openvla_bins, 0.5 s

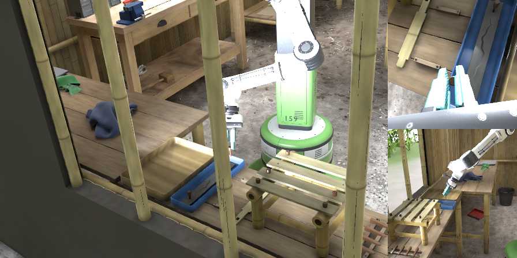R 140 67 1970, -2 100 -9, -97 0 23, 14. Camera 1190, -11 -86 -50

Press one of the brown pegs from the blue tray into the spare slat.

169 117 43 119 64 93 0
